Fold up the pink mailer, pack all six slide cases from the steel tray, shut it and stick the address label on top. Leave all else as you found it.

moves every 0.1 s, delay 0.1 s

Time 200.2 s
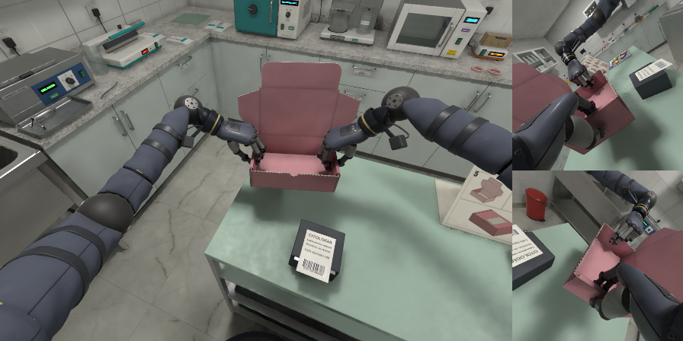C549 R554620359504600499401504513003t516537623i525555624m504556623r490543556l478541550e615566292 L498621365535593494407536512005t515462623i524442625m507442625r490457556l478458551e429596303 E500549

B496500576
B496500579
L500500499 B495500582
B495500583
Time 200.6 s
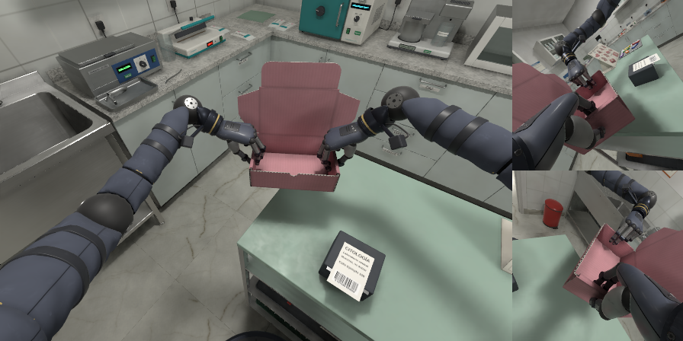C549 R554620359504600499401504513003t516537623i525555624m504556623r490543556l478541550e615566292 L497621365535593494407536512005t515462623i524442625m507442624r490457556l478458551e429596303 E500549

B496500583
L500499499 B496500583
B495500583
B495500581
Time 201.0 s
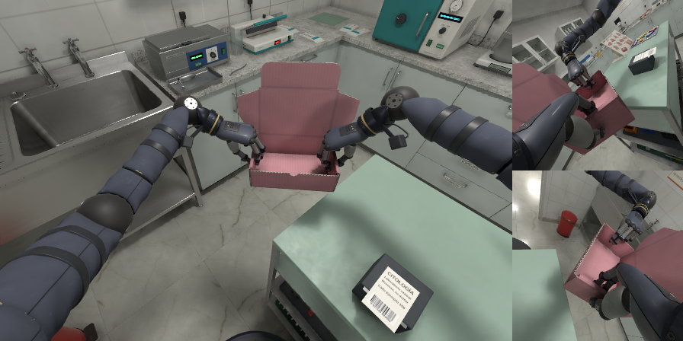C549 R554620359504600499401504513003t516537623i525555624m504556623r490543556l478541550e615566292 L497621365535593494407536512005t515462623i524442625m507442624r490457556l478458551e429596303 E500549

B496500578
B496500575
B496500571
B496500567
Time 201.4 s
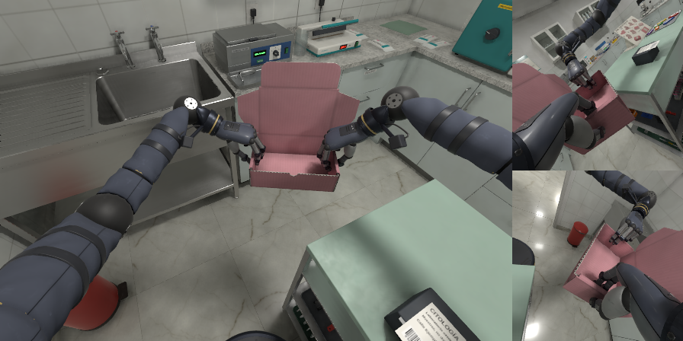C549 R554620359504600499401504513003t516537623i525555624m504556623r490543556l478541550e617566289 L497621365535593494407536512005t515462623i524442625m507442624r490457556l478458551e432596305 E500549

B496500561
B497500556
B497500549
R501500500 L502500500 B498500542
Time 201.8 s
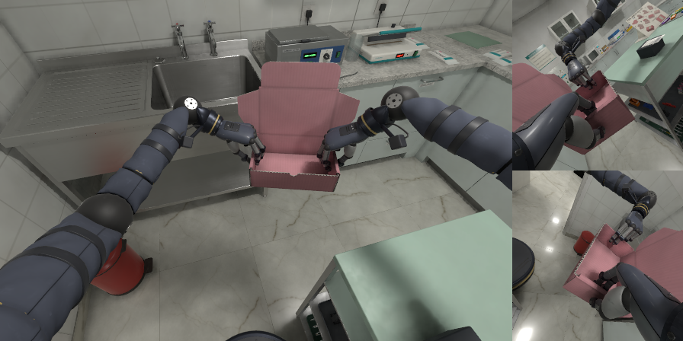C549 R554620359504600499401504513003t516537623i525555624m504556623r490543556l478541550e617566290 L497621365535593494407536512005t515462623i524442625m507442624r490457556l478458551e431596304 E500549

B498500535
B498500528
R501500499 B499500520
L502499499 B499500511
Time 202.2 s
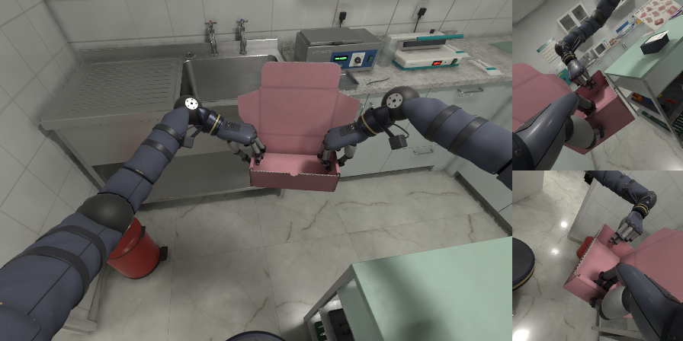C549 R554620359504600499401504513003t516537623i525555624m504556623r490543556l478541550e616566291 L498621365535593494407536512005t515462623i524442625m507442624r490457556l478458551e430596303 E500549

Rt504537479m501482490
B494500500
B486500500
B475500501
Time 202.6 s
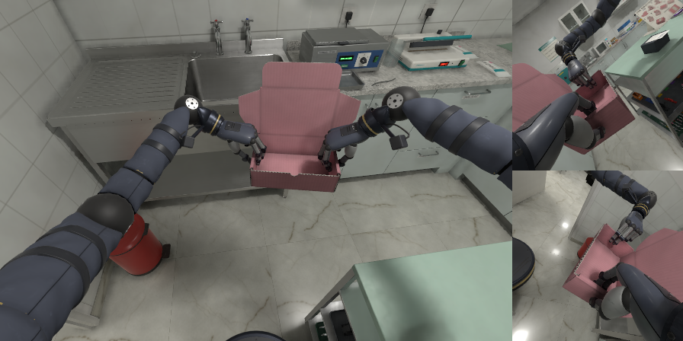C549 R554621359504600498401504513003t516537623i525555624m507556623r490543556l478541550e615566291 L498622365535593494407536512005t515462623i524442625m507442624r490457556l478458551e429596303 E500549

B466500501
R499497495 B458500502
B450500502
B444500501
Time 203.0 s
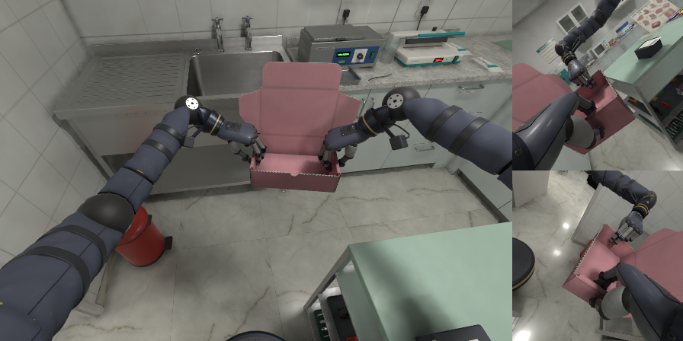C549 R554620359504600499401504513003t516537623i525555624m507556623r490543556l478541550e616566294 L498621365535593494407536512005t515462623i524442625m507442625r490457556l478458551e430596306 E500549

B439500501
B435500501
B432500501
B431500501
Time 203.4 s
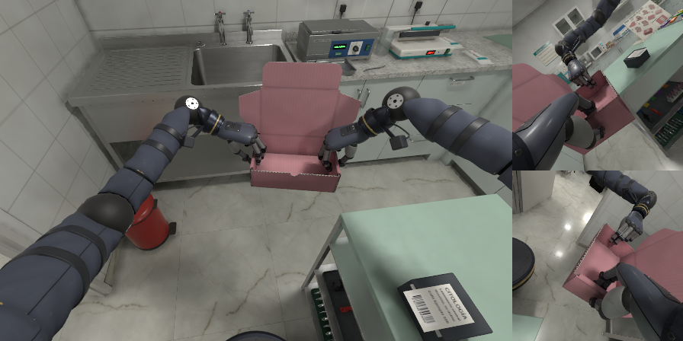C549 R554620359504600499401504513003t516537623i525555624m507556623r490543556l478541550e615566295 L498621365535593494407536512005t515462623i524442625m507442625r490457556l478458551e429596306 E500549

B432500501
B434500501
B437500500
Rt504537479i495485493 B442500500
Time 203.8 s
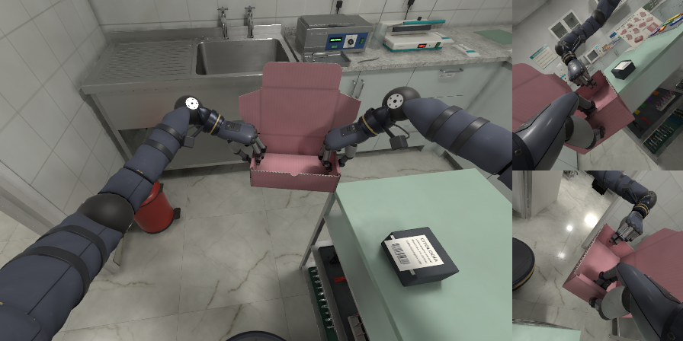C549 R554620359504600499401504513003t516537623i525555624m507556623r490543556l478541550e615566292 L498621365535593495407536512005t515462623i524442625m507442625r490457556l478458551e429596303 E500549

B448500500
B456500501
B464500501
B472500500
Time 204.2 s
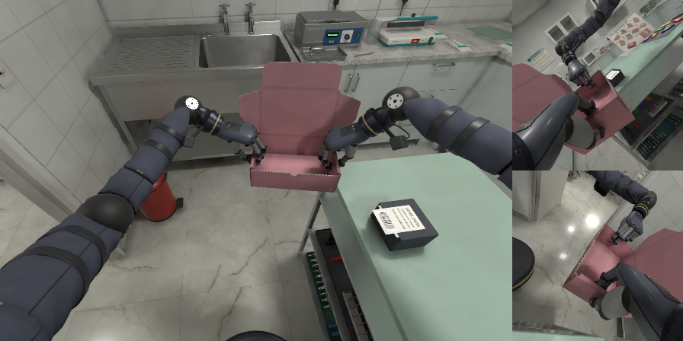C549 R554620359504600499401504513003t516537623i522555624m507556623r490543556l478541550e615566294 L498621366535593495407536512005t515462623i524442625m507442625r490457556l478458551e429596306 E500549

B482500500
B492500500
Rm498481489 B499500496
B501500488
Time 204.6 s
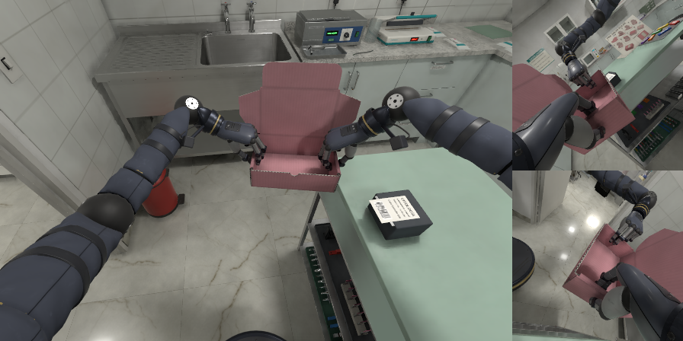C549 R554620359504600499401504513003t516537623i522555624m507556623r490543556l478541550e615566292 L498621366535593495407536512005t515462623i524442625m507442625r490457556l478458551e429596304 E500549

B501500479
B501500471
R502498497 L503498497 B501500463
B502500455
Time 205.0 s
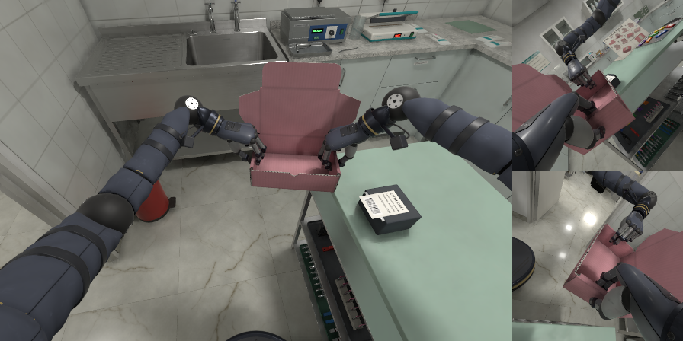C549 R555620359504600499401504513003t516537623i522555624m505556623r490543556l478541550e616566291 L498621365535593494407536512005t515462623i524442625m507442625r490457556l478458551e430596303 E500549

R501500500 L502500500 B502500449
B502500443
B502500437
R501499499500501500500 B503500431
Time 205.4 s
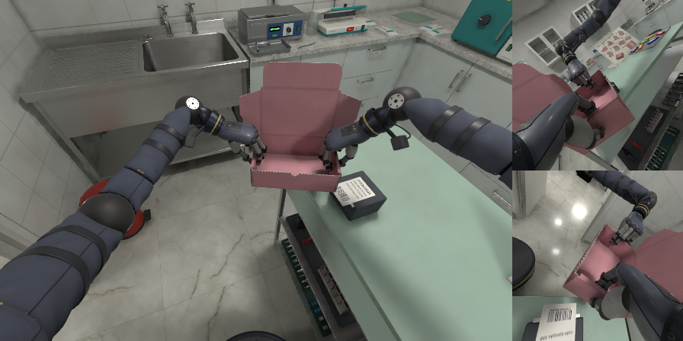C549 R555620359504600499401504513003t516537623i522555624m505556623r490543556l478541550e616566291 L498621365535593494407536512005t515462623i524442625m507442625r490457556l478458551e430596303 E500549

B503500427
B503500423
Rt503537480m500482489 L501500500 B503500421
B503500419
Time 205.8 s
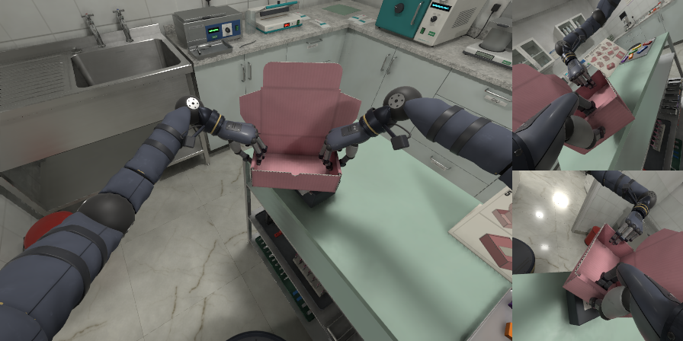C549 R555620359504600499401504514003t516537623i522555624m505556623r490543556l478541550e613566294 L499621365535593494407536512005t515462623i524442625m507442625r490457556l478458551e427596301 E500549

R500500499 B503500418
B504500417
B504500418
B503500420
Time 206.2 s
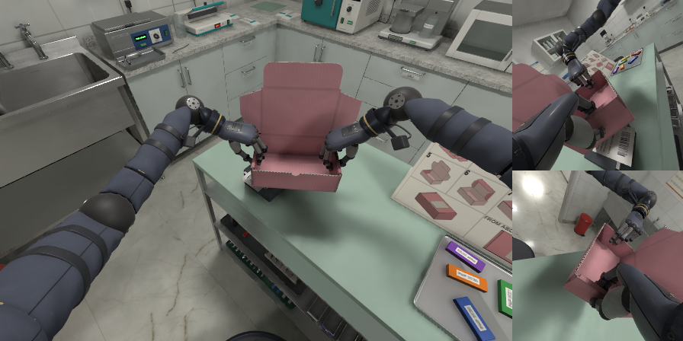C549 R555620359504600499401504514003t515537623i521555624m504556623r490543556l478541550e613566294 L499621365535593494407536512005t515462623i524442625m507442625r490457556l478458551e427596301 E500549

B503500423
B503500427
B503500432
B502500437
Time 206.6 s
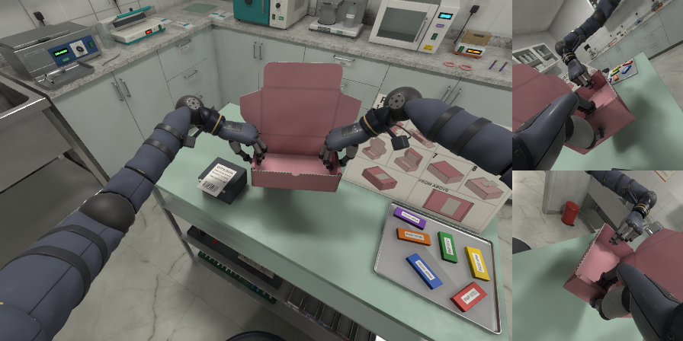C549 R555620359504600499401504514003t515537623i521555624m504556623r490543556l478541550e614566294 L499621365535593494407536512005t515462623i524442625m507442625r490457556l478458551e428596301 E500549

R498499500 B502500443
L499499499 B502500449
B502500457
R498500500 B502500464
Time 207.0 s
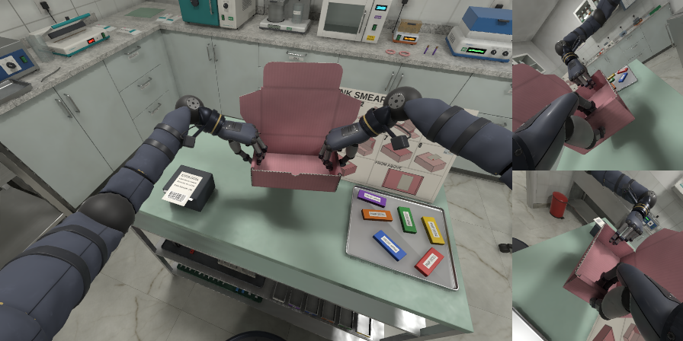C549 R555620359504600499401504514003t515537623i521555624m504556623r490543556l478541550e614566293 L498621365535593494407536512005t515462623i524442625m507442624r490457556l478458551e428596302 E500549

L499500500 B501500473
Ri499486494 L498500500 B501500481
R498499500 B501500490
R497499500
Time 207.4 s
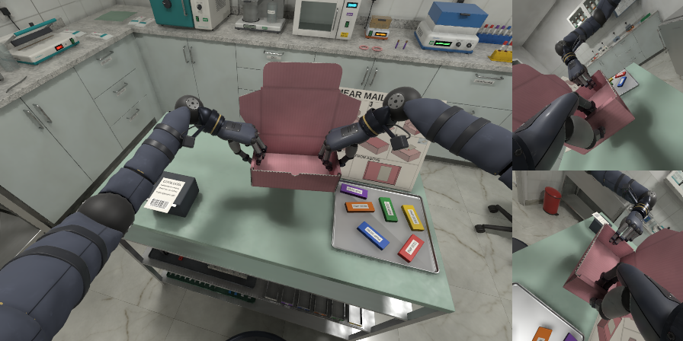C549 R555620359504600499401504514003t515537623i522555624m504556623r490543556l478541550e615566292 L498621365535593494407536512005t515462623i524442625m507442625r490457556l478458551e429596303 E500549

hold
hold
Rt503537480i498487494
R500500500
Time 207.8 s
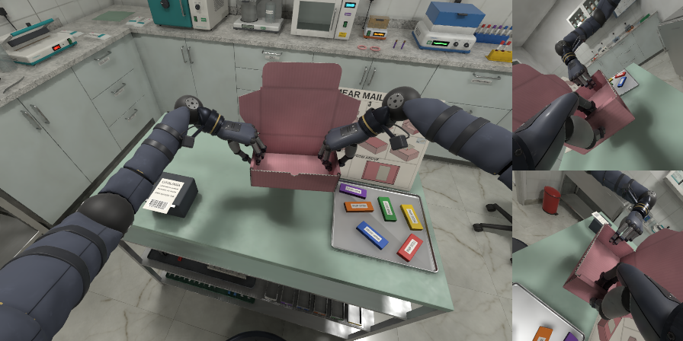C549 R554620359504600499401504514003t515537623i523555624m504556623r490543556l478541550e616566291 L498621365535593494407536512005t515462623i524442625m507442624r490457556l478458551e430596303 E500549

hold
hold
R487513492502503500500 L487513499502503500500
R474526484503506500500 L475525497503506500500t502488496m499508496
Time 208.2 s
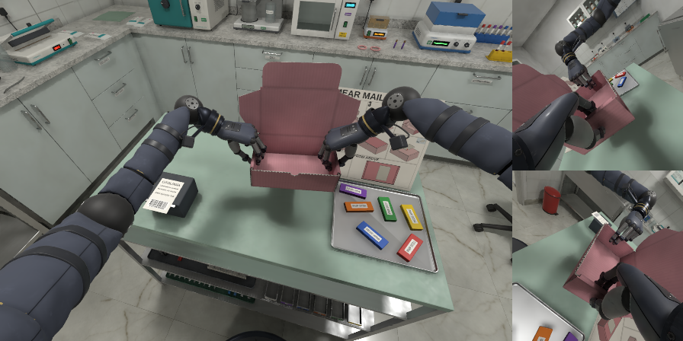C549 R554620359504600499401504514003t515537623i523555624m504556623r490543556l478541550e615566291 L498621365535593494407536512005t515462623i524442625m507442624r490457556l478458551e429596303 E500549

R468532480504507500500 L471531496504507500500
R469531482504508500500 L471530497504507500500
R473532484504507501500 L475531496503507500500
R478533486503505501500 L481531497503505500500
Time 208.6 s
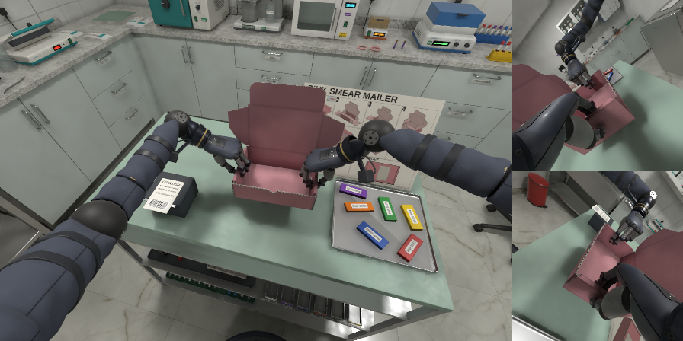C549 R541635351504600504403503525003t515537623i523555624m504556623r490543556l478541550e616571289 L485635364535594496409534524005t515462623i524442625m506442624r490457556l478458551e426598301 E500549

R487532491502503500500e495511501 L489531497502503501500
R495529496e495509501 L496528498
R499521499e496509500 L500521499
R500514500e497507500 L501513499
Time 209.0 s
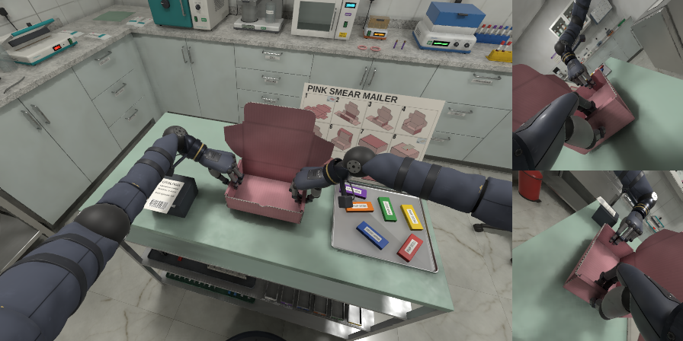C549 R536648348504600506404502528003t515537623i523555624m504556623r490543556l478541550e614577289 L481648363534594497410533528005t515462623i524442625m506442624r490457556l478458551e427600300 E500549

R500510500e498504500 L500506499
R500508500 L500503499
R500510500
R501512500 L501503500
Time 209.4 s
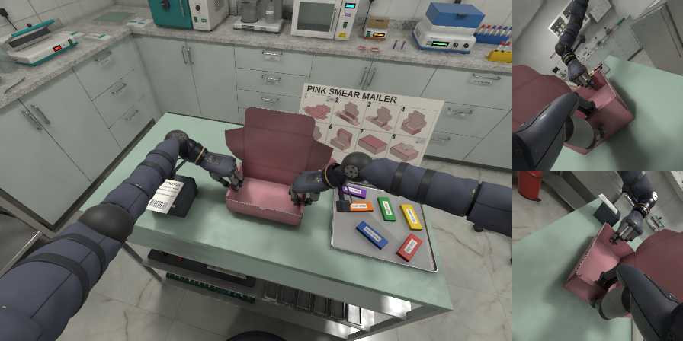C549 R536651349503600507404501528003t515537623i523555624m504556623r490543556l478541550e613579290 L481650363534594498410533528005t515462623i524442625m506442624r490457556l478458551e428600301 E500549

R501513500t506538479i497484493m501484492
hold
L501504501
hold
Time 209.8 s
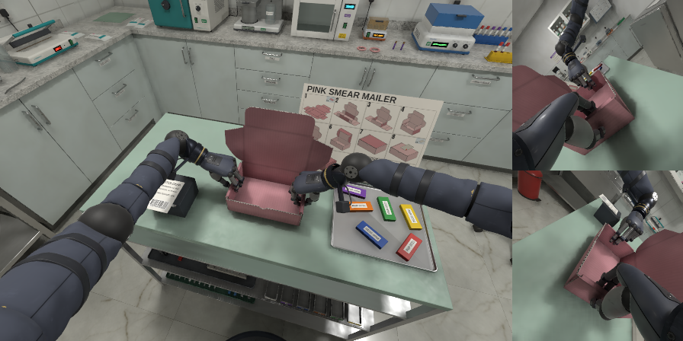C549 R536651349503600507404501528003t513537623i520554623m501555623r490543556l478541550e613579291 L481650364534594498410533528005t515462623i523442625m506442624r490457556l478458551e429600301 E500549

Lt501490497i499505498m500506497
L501502501t500497499i500502499m500502499
L501499501t500501500i500499500m500499500
L501493501t500502500i500498500m500498500
L500486501499500501500t501502500i500496500m500496500
L497480500500499507500t501502500i500495500m500495500
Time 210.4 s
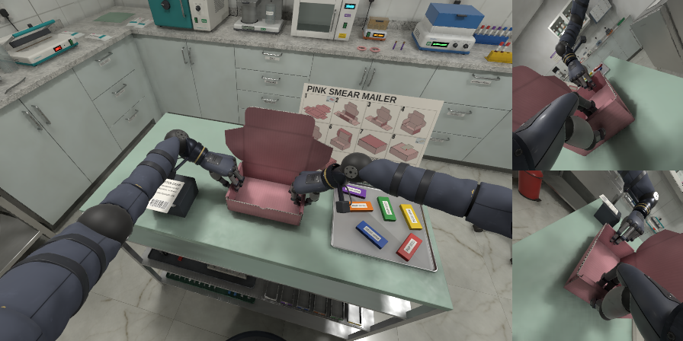C549 R536651349503600507404501528003t514537623i520555623m501555623r490543556l478541550e613579290 L481649363534594497410533528010t514466624i523441625m506441624r490457556l478458551e428600301 E500549

L495477497501497514500t500512500i500489500m500489500r500502503l501502502
L495477496500495517500m500490501r500501503l501503503
L494479498499493517500r500502507l501501505
L492481501497491515500r500500504l500500504
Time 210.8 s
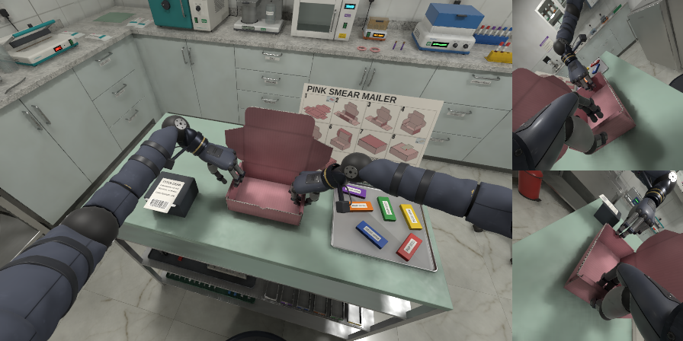C549 R536651349503600507404501528003t514537623i520555623m501555623r490543556l478541550e613579291 L479640362520598499405520526025t515473624i524432625m506432624r490458558l478460552e421600299 E500549

L489484504494489511500i500499501r500500504l500501503
L487487507492487507500t500501501r500500502l500500502
L485490510491485503500r500500502
L485493512490484500500r500500502l501500502e493492503
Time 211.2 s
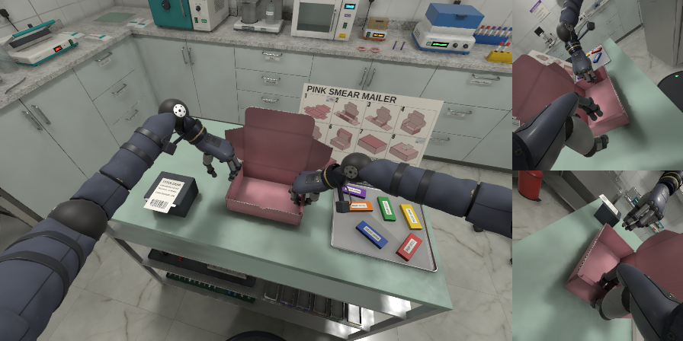C549 R536651349503600507404501528003t514537623i520555624m501555623r490543556l478541550e613579291 L474631361500600493400500508035t514478624i524428626m506428625r490459564l478461558e418596301 E500549

L486496512490483498500r500501501
L487498512490484497500r500501501
L487499513491484497500
L488500513491484497500
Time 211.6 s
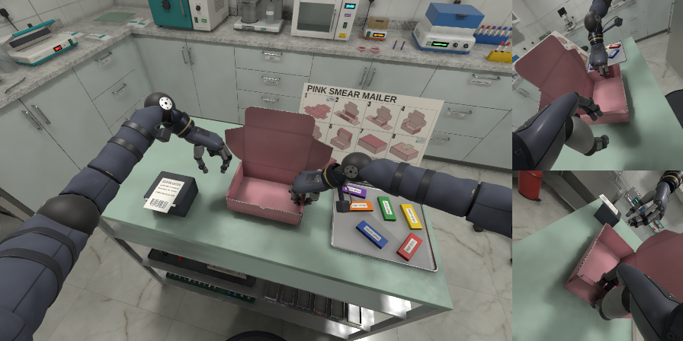C549 R536651349503600507404501528003t514537623i520555624m501555623r490543556l478541550e613579290 L468628364505598479401502483036t514479625i524428626m506428625r490459566l479461559e415593302 E500549

L489500513491484496500
L490499512492483496500
L490499512492483496500
L492501513492484495500
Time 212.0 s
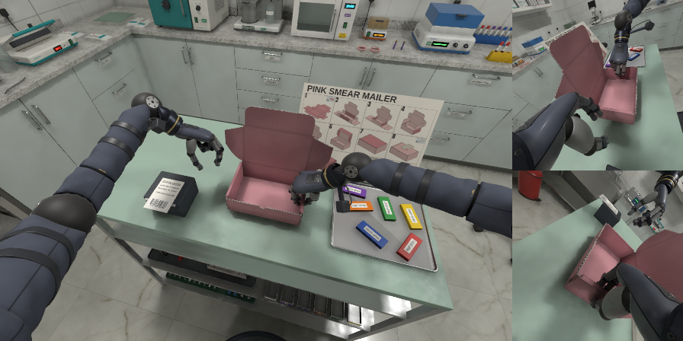C549 R536651349503600507404501528003t514537623i520555624m501555623r490543556l478541550e613579290 L463627368517594469409503459036t514479625i524428626m506428625r490460566l479461559e414593301 E500549

L494503515492484494500
L497503515493484494500
L499502515494483494500
L499502516494483494500
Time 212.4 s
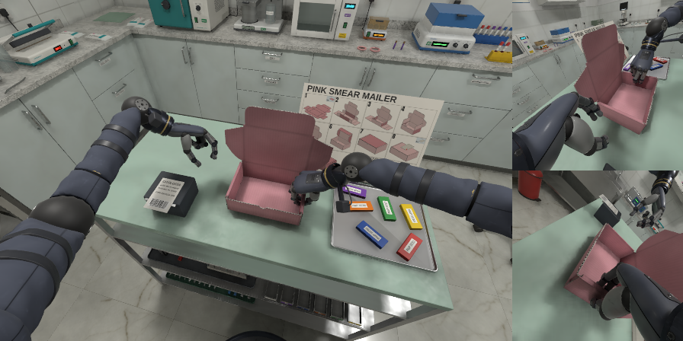C549 R536651349503600507404501528003t514537623i520555624m501555623r490543556l478541550e613579290 L461626373533588465422505438036t514479625i524428626m506428625r490460566l479461559e413593300 E500549

L499503516494484494500
L501503516494484493500
L503504515494483493500
L504504515495483493500
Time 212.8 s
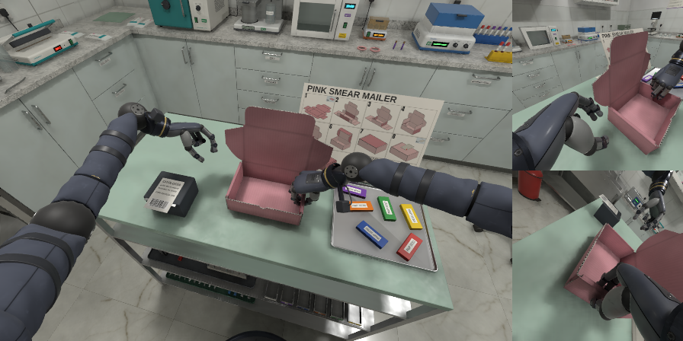C549 R536651349503600507404501528003t514537623i520555624m501555623r490543556l478541550e613579290 L462626379550580468441505420036t514479625i524428626m506428625r490460566l479461559e413596299 E500549

L505504516495483493500
L504505516495483493500
L504504516495483493500
L504505516495483493500
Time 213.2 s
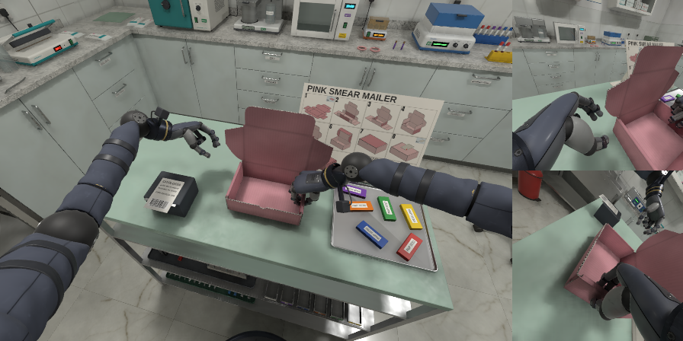C549 R536651349503600507404501528003t514537623i520555624m501555623r490543556l478541550e613579290 L464627385566572477464504407036t514479625i524428626m506428625r490460566l479461559e414600296 E500549

L504504515495484493500e500506495
L503503510497491496500
L501502505499497499500
hold
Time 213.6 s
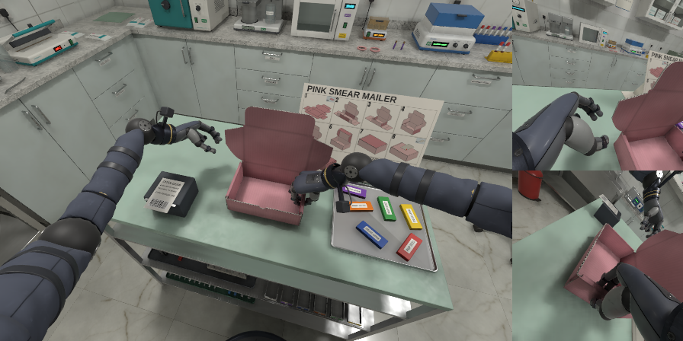C549 R536651349503600507404501528003t514537623i520555624m501555623r490543556l478541550e613579290 L466627390575564488484500401036t514479625i524428626m506428625r490460566l479461559e414602294 E500549

L500503503500500500500
hold
hold
hold
